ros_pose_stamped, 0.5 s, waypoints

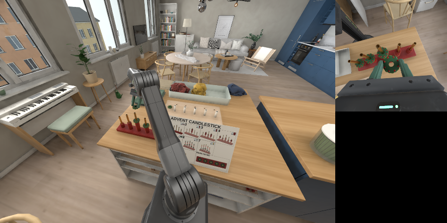R 515 435 235, -55 11 -83, 19 98 0, 46. Base. Head 15 40. Camera -85 24 755, 74 19 -65, 25 -97 0
pose: {position: {x: 0.5153, y: 0.4353, z: 0.2350}, orientation: {x: -0.093, y: -0.952, z: -0.028, w: 0.289}}
gripper: {position: 0.0457}
base: {forward: 0.0000, left: 0.0000, turn_left: 0.000}
head: {pan: 0.256, tilt: 0.700}

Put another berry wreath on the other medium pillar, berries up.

pose: {position: {x: 0.4605, y: 0.4779, z: 0.2343}, orientation: {x: 0.066, y: -0.953, z: 0.018, w: 0.294}}
gripper: {position: 0.0398}
base: {forward: -0.0001, left: 0.0000, turn_left: 0.000}
head: {pan: 0.253, tilt: 0.700}
